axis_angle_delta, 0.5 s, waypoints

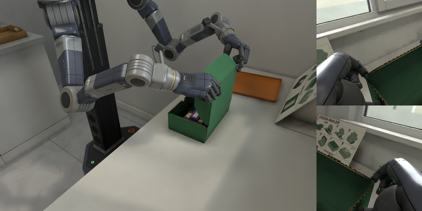R 619 -113 195, 17 57 -80, 88 28 39, 25, tips 14 19 124, 15 74 125, 6 44 74, -10 40 66, -21 39 60. L 613 97 195, 20 -56 -80, -89 24 -39, 25, tips 14 -19 125, 15 -74 125, 7 -44 74, -10 -40 66, -21 -39 60. Base. Camera 853 -662 565, -51 64 -57, 80 60 -4

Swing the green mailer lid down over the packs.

right position: -4.6 0.1 -1.4; rotation: 0.03 -1.00 -0.01 19.2; gripper: 2.5; thumb: 0.3 0.0 0.0; index: 0.0 0.0 0.0; middle: 0.0 0.0 0.0; ring: 0.0 0.0 0.0; little: 0.0 0.0 0.0
left position: -4.4 -0.1 -1.4; rotation: 0.02 -1.00 0.00 19.2; gripper: 2.5; thumb: 0.2 0.0 0.0; index: -0.1 0.0 0.0; middle: 0.0 0.0 -0.1; little: 0.1 0.0 0.0
base: 0.0 0.0 0.0
